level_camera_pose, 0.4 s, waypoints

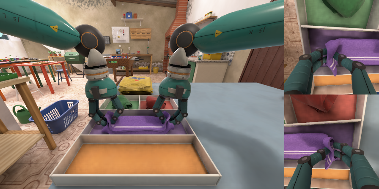R 85 216 275, -8 100 0, 100 8 0, 5, tips 0 -11 144, 12 11 146, -12 10 145. L -109 218 276, 8 100 0, 100 -8 0, 5, tips 0 11 143, 12 -11 145, -12 -11 145. Base. Head 0 24. Camera 252, 0 41 91, 100 0 0
R521554319492600500600508500005t500500500i500500500m500500500 L473555319508600500600492500005t500500500i500500500m500500500 B500500500 E500500

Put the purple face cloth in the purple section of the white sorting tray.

R521553319496600500600504500021t500489502i500509501m500509501 L473553319504600500600496500021t500511503i500491501m500491501
